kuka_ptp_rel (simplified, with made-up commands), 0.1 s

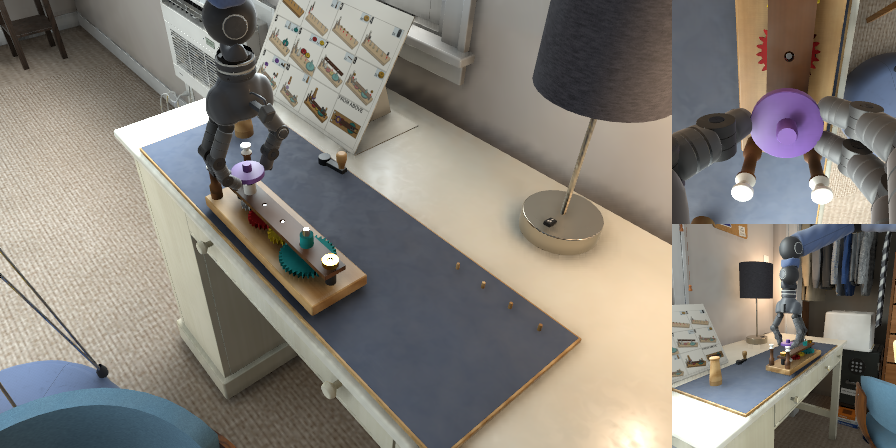R joints 110 36 -123 123 -63 3 -17, 624 -160 125, -1 2 -100, -98 -18 0, 48, tips 0 -35 176, 15 35 177, -15 35 178. Torso joints 697. Base. Camera 402 -949 701, 33 67 -66, 89 -45 -1

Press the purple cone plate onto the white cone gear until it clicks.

PTP_REL {A1 -0.21, A2 0.01, A3 -0.07, A4 -0.14, A5 0.08, A6 -0.17, A7 -0.15}
GRIP(33.3)
